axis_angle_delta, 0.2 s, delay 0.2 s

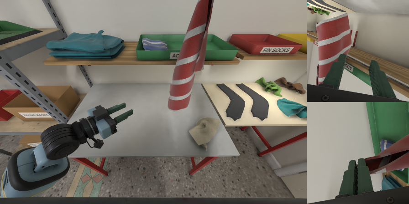R 559 -146 1342, 95 -1 -31, -31 -1 -95, 3. L 464 109 985, 70 -69 -18, 70 71 0, 40. Base. Head 0 46. Camera 200 0 1298, 70 0 -72, 0 -100 0

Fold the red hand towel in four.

right position: 0.0 0.0 0.0; gripper: 0.6
base: 0.0 0.0 0.0
head: 0.0 0.1
